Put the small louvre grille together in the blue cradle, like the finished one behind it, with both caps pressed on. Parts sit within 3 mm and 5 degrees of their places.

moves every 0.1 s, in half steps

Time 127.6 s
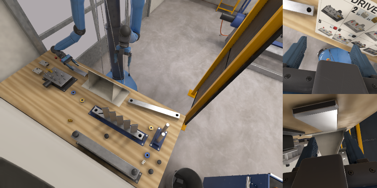C557 R363762485575553459548500588058e381683527 L480689438491593464404501527094e500684521

R496528498
R498520500
R500514500
R500508500
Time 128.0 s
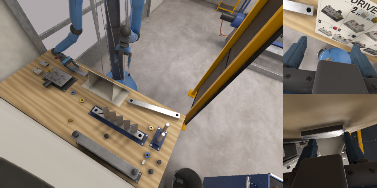C557 R362767485575552459548500588058e376682525 L480689438491593464404501527094e500684521

R500504500
hold
hold
hold
R500500500498500500476
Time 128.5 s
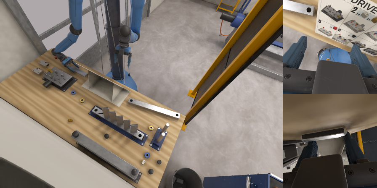C557 R362767485575553459548500588058e376682525 L480689438491593464404501527094e500684521

hold
R500498500500500500500
hold
hold
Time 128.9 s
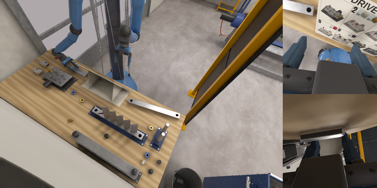C557 R362767485575553459548501588047e376682525 L480689438491593464404501527094e500684521

hold
hold
hold
R502488500
R502474500
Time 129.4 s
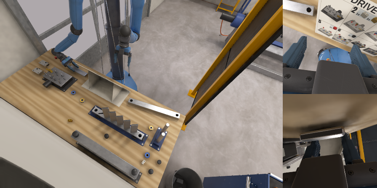C557 R362765485575553459548500588047e377683525 L480689438491593464404501527094e500684521

R502456496498498502500
R504442488496496504500
R509436476490494510500
R513432466487490516500
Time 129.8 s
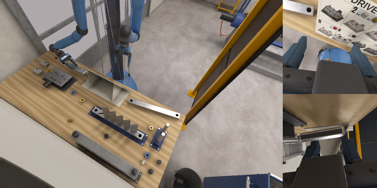C557 R363753481572556460544508589047e387684528 L480689438491593464404501527094e500684521

R513432458483488521500
R514434453481488523500
R516434453481488525500
R514434453481488525500
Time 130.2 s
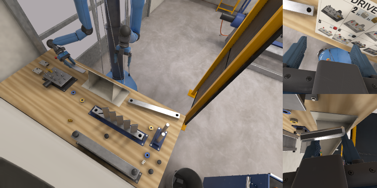C557 R366738471564564459532527591047e397685532 L480689438491593464404501527094e500684521

R514434453483486523500
R514434451483486523500
R514434449481488525500
R514436451481488523500
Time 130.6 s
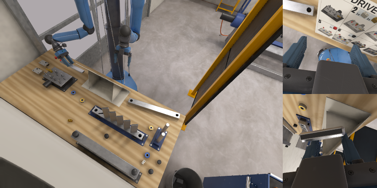C557 R369723460556571456516543589047e400684534 L480689438491593464404501527094e500684521

R514434451481486523500
R514432449483486525500
R514434451483488525500
R514434451481488523500
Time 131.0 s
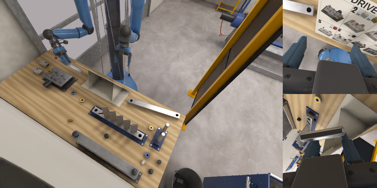C557 R372709449546575452497555583047e399685534 L480689438491593464404501527094e500684521

R514434451481486523500
R512434452483486525500
R512436452483488525500
R514440451483486525500
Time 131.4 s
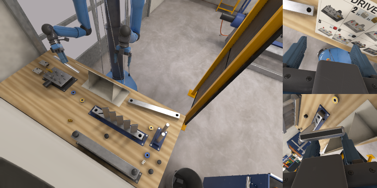C557 R375694438537576447478563574047e395685530 L480689438491593464404501527094e500684521

R517454457485482523500
R517470465489480522500
R517486469493478522500
R519498471495476522500
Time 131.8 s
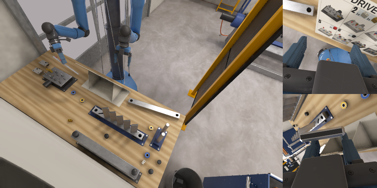C557 R379689429532578447455562564047e392684523 L480689438491593464404501527094e500684521

R517502471495476522500
R517504471495476520500
R517504471495476520500
R517504473495476522500
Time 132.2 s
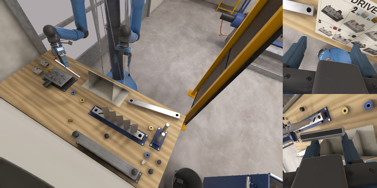C557 R383690423528582449434555552047e391684518 L480689438491593464404501527094e500684521

R515502473497476522500
R515502471497476522500
R517502471495474522500
R517504471495474522500
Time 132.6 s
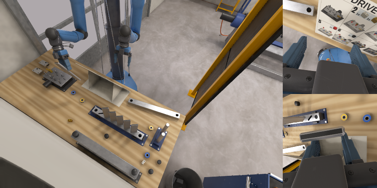C557 R386691416523585452417543535047e390683512 L480689438491593464404501527094e500684521

R515502471495476522500
R515502471495476522500
R517502471495476522500
R519504471497476522500
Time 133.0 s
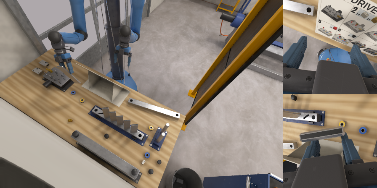C557 R390692410517587453406528518047e391681507 L480689438491593464404501527094e500684521

R521504471497476520500
R523506469495478518500
R535514465494484514500
R547522462496490512500
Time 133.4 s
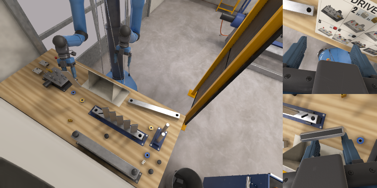C557 R397695402512588453401515503047e393680502 L480689438491593464404501527094e500684521

R555528460496492508500
R561528458496494506500
R565530458496494504500
R565532458496494504500
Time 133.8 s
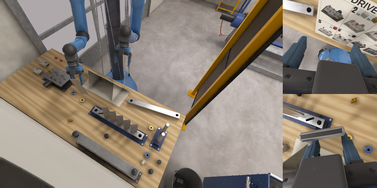C557 R410702392510587452401510497047e398678497 L480689438491593464404501527094e500684521

R563532458496496504500
R561530460496496504500
R537518477
hold
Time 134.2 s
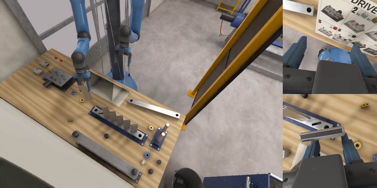C557 R420707385509587451400507495047e402675491 L480689438491593464404501527094e500684521

R500498502
hold
hold
hold
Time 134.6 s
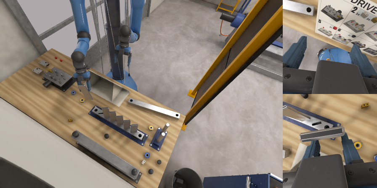C557 R420707385509586450400508495047e402676491 L480689438491593464404501527094e500684521

R527514481498498502500
R553528462498496504500
R565532456496496506500
R565532456496494506500
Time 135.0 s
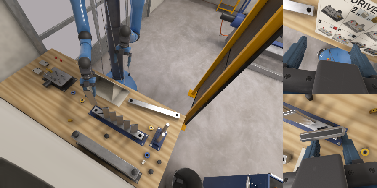C557 R431713377507586449400504492047e406672486 L480689438491593464404501527094e500684521

R561532458496494504500
R557534460496496504500
R543540471
R527542481498498502500
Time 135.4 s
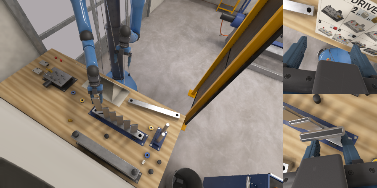C557 R442722369506585448401501489047e413665477 L480689438491593464404501527094e500684521

R514536492
R506524498
R502514500
R500502500
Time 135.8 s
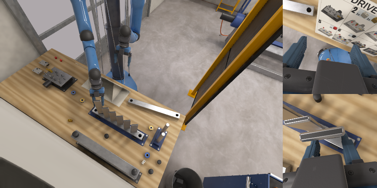C557 R443727368506585448401500488047e414663474 L480689438491593464404501527094e500684521

hold
hold
R500504498
R498508496
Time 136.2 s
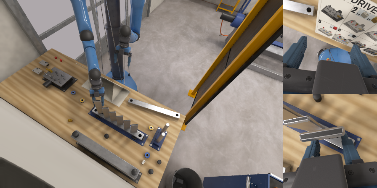C557 R443728368506585448401500488047e414662474 L480689438491593464404501527094e500684521

R498510496
R500514500
R500516502
R500516502
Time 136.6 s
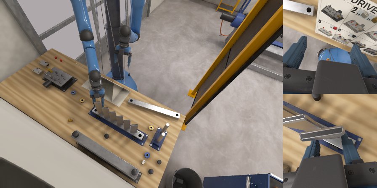C557 R443731368506585448401500488047e415661473 L480689438491593464404501527094e500684521

R500510500
hold
hold
R500504500
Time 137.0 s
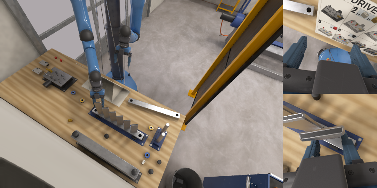C557 R443732368506585448401500488047e415661472 L480689438491593464404501527094e500684521

R500512500
R500518500
R500518500
R500518500
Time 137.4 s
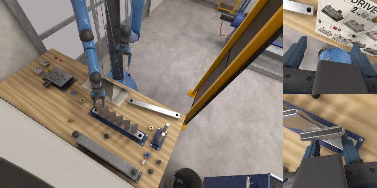C557 R443736368506585448401500488047e415659471 L480689438491593464404501527094e500684521

R500518500
R500514498
R500510498
R500506500
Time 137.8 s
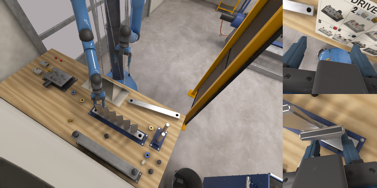C557 R443739368506585448401500488047e416656468 L480689438491593464404501527094e500684521

R500506500
hold
hold
hold
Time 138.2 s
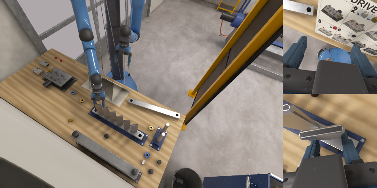C557 R443739368506585448401500488047e416656468 L480689438491593464404501527094e500684521

R500502500500500500514
R500498502500500500515
R500496502
R500496500
